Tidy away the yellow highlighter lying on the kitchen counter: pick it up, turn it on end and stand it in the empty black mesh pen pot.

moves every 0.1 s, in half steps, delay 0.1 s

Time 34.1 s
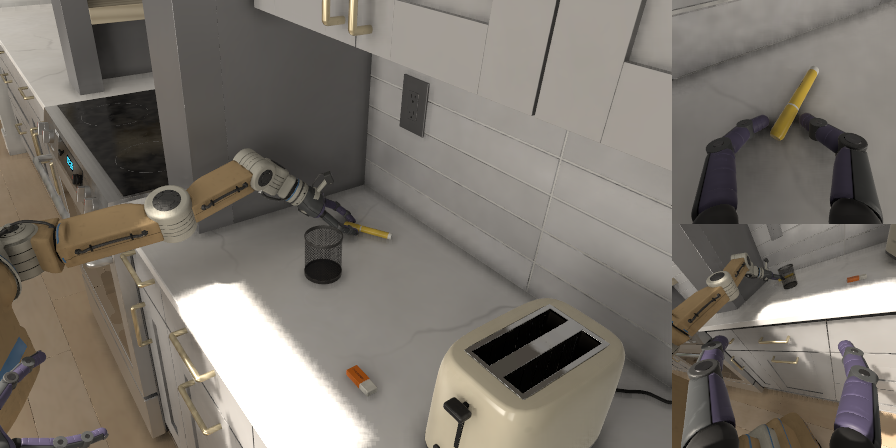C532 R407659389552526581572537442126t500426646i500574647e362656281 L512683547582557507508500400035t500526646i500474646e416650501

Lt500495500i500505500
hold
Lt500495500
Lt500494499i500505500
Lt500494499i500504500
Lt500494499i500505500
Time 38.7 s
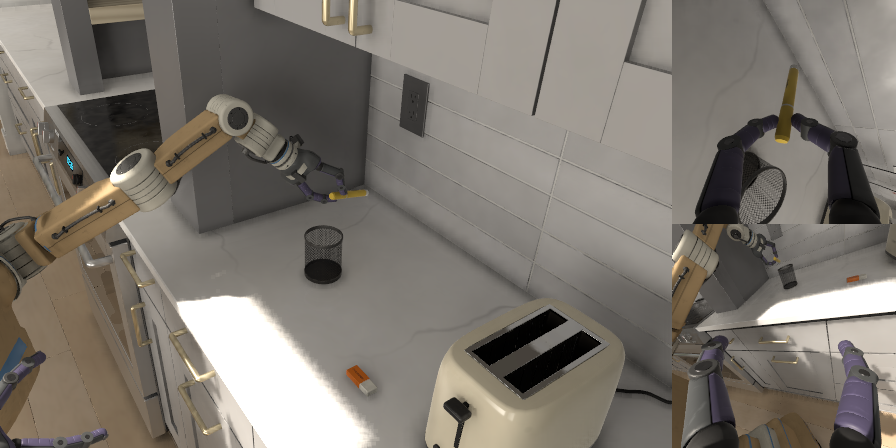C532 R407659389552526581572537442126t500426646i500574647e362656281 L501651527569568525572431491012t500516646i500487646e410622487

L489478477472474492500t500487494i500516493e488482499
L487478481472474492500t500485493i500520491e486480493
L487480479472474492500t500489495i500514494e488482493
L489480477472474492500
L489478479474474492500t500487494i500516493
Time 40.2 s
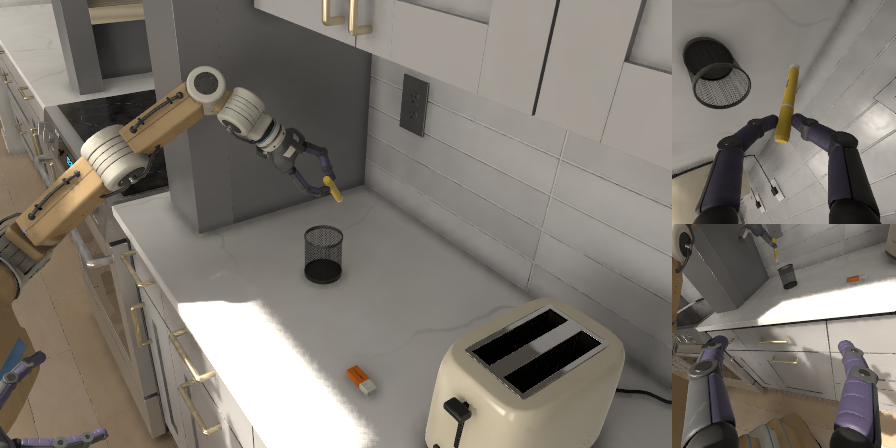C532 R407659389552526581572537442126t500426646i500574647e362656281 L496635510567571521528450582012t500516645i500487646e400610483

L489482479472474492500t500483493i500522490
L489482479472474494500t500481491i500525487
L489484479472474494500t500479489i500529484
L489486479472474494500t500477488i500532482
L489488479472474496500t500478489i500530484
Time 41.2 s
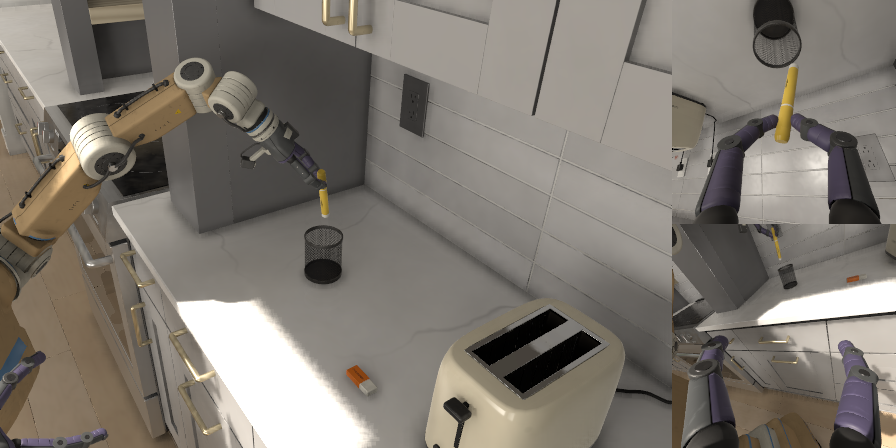C532 R407659389552526581572537442126t500426646i500574647e362656281 L492629500564575515480497598012t500515645i500487646e396605483

L493496490482486499500
L492498492486490499500
L494498496492494500500
hold
hold
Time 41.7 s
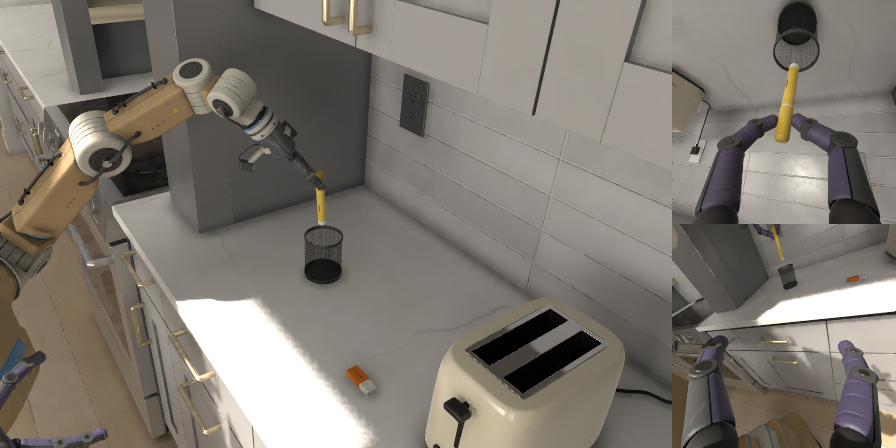C532 R407659389552526581572537442126t500426646i500574647e362656281 L492628497563577512470510595012t500515645i500487646e395605484

L496498500500500500500
L496498500
L498508500500498502500
L500524500502496502500
R498498500 L502540500504494502500
L504552500506492504500
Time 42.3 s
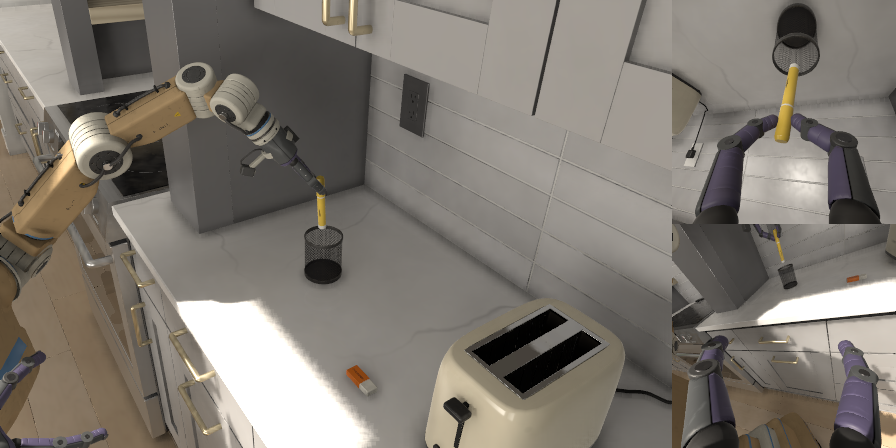C532 R407659389552526581572537442126t500426646i500574647e362656281 L493633497562577514468508594012t500515645i500487646e396605480

L504562502506490506500
L504572506506490506500
L501572510506490506500
L501566510508490506500
L499554510506492504500t500486494i500519492
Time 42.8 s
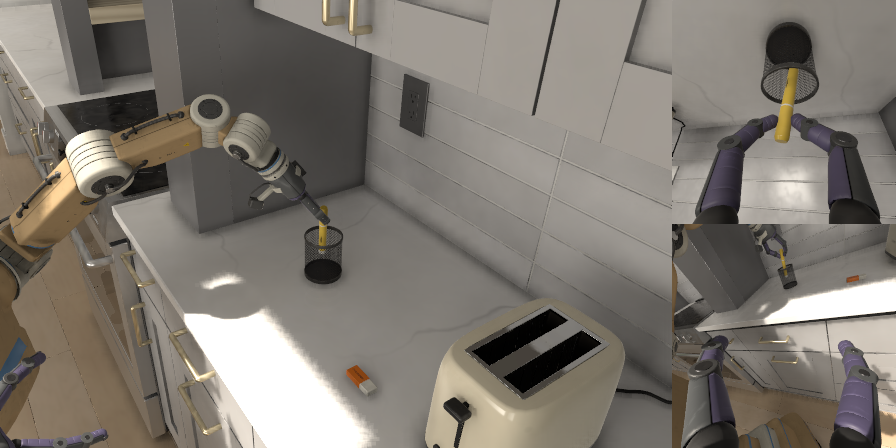C532 R407659389552526581572537442126t500426646i500574647e362656281 L494652499555580524459501591012t500515645i500487646e399610470

L497542510t500489496i500515494
L496530508
L496520504
L496512502t500489495
hold
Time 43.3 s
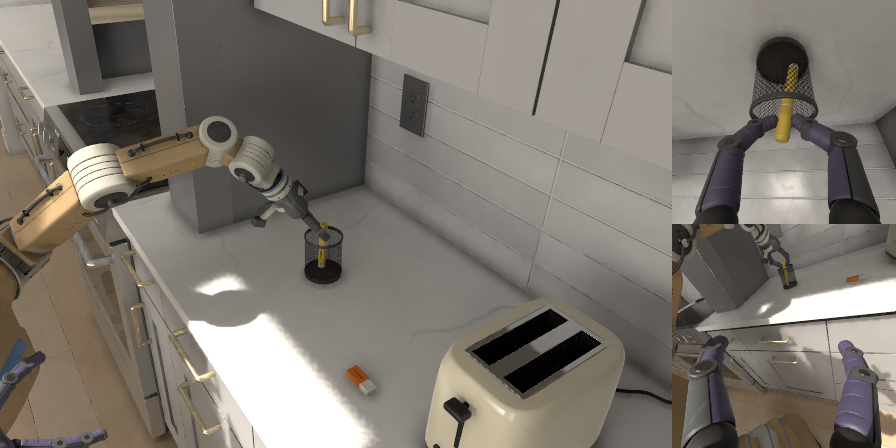C532 R407659389552526581572537442126t500426646i500574647e362656281 L494660501554580526458500591012t500515646i500487646e401612466

hold
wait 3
L500498502
hold
hold
hold
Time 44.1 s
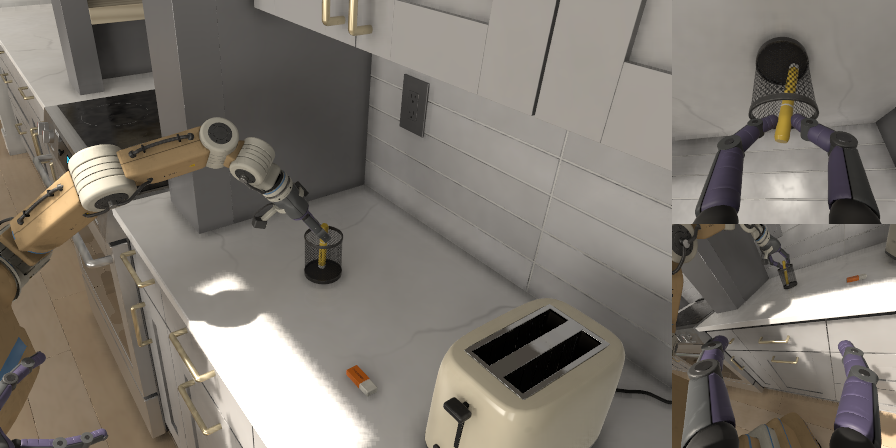C532 R407659389552525581572537442126t500426646i500574647e362656281 L494660501554580526458500591013t500516646i500486646e401612466

Lt500492497i500511496
Lt500497499i500504499
Lt500501500i500499500
Lt500503500i500497500
Lt500505500i500495500
Lt500510500i500489500
Lt500507500i500491500
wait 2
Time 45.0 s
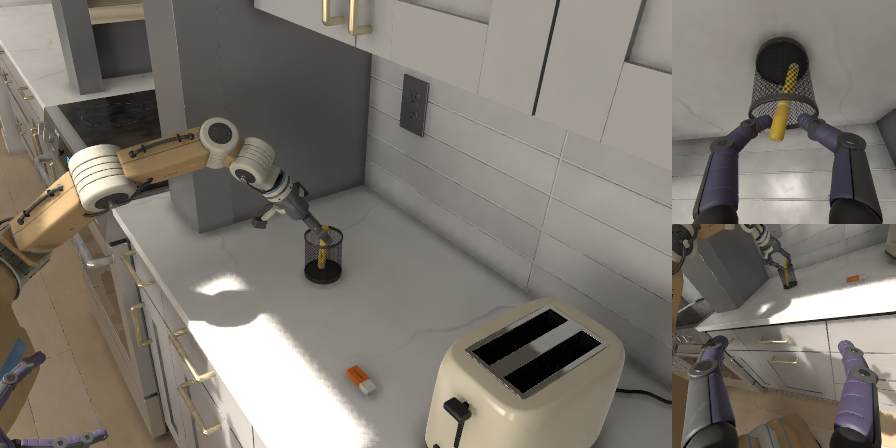C532 R407659389552526581572537442126t500426646i500574647e362656281 L494660501554580526458500591033t500526646i500476646e401612466

L498484500
L498472500
L496466502
L496466502
L496478500
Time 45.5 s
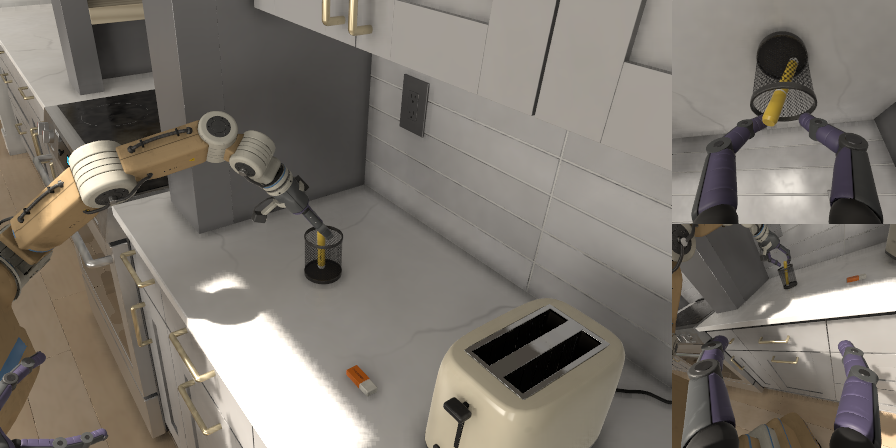C532 R407659389552525581572537442126t500426646i500574647e362656281 L494655501554580526458500591034t500526646i500475646e400611469

L498490500
hold
hold
Lt500507500i500493500
Lt500519500i500481500
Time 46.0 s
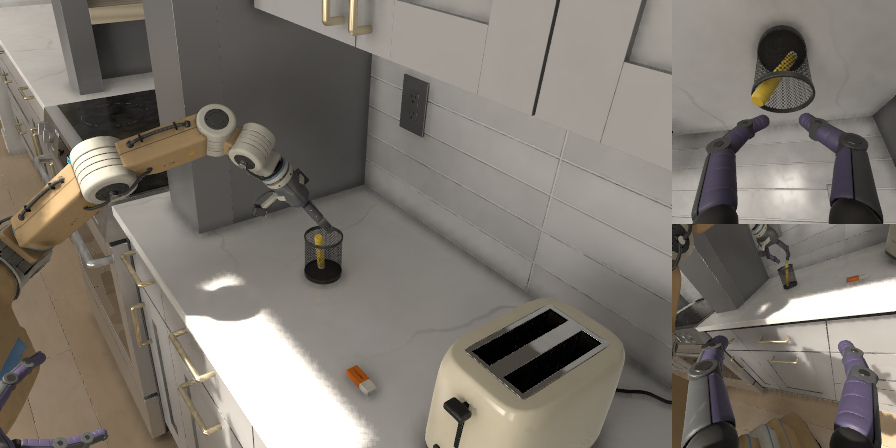C532 R407659389552526581572537442126t500426646i500574647e362656281 L495653501554580526458500591037t500527646i500474646e400610470

Lt500529500i500470500
Lt500525500i500473500
Lt500516500i500482500
hold
hold
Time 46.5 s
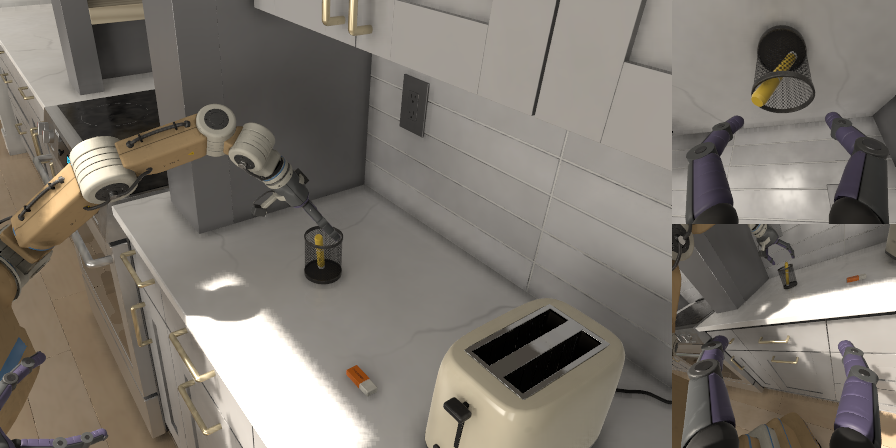C532 R407659389552526581572537442126t500426646i500574647e362656281 L495653501554580526458500591100t500559646i500442647e400610470

hold
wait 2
L496500500
L496506500500498500500
L496514500
L496522502500498498500
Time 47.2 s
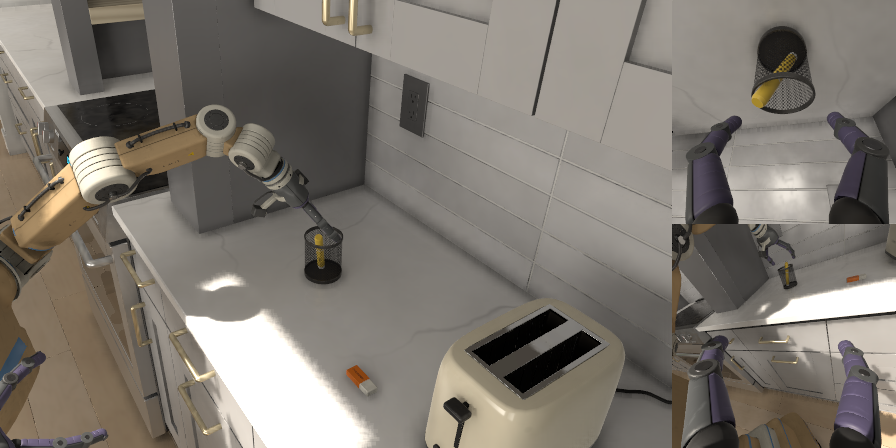C532 R407659389552526581572537442126t500426646i500574647e362656281 L494654501554580526457500590102t500560646i500441647e400611469

L496526502502498498500
L496528500502498498500
L498530500502498496500
L498530500
L496526500500498498500
